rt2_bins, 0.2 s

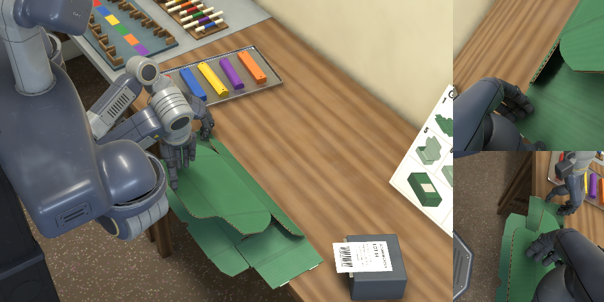R 268 12 156, -13 -26 -96, 45 84 -29, 70, tips 15 4 124, 22 89 126, 4 90 125, -12 89 122, -28 92 108. L 432 226 18, -3 2 -100, -85 52 3, 41, tips 15 -19 125, 21 -75 125, 4 -75 125, -12 -75 122, -28 -77 109. Base. Camera -173 -942 1259, 37 61 -70, 84 -54 -3

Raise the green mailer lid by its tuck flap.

0 145 128 117 128 129 129 70 128 128 128 128 128 128 128 128 128 128 128 128 128 128 128 128 128 128 128 128 128 141 128 128 128 128 128 128 128 128 128 128 128 128 128 128 128 128 128 128
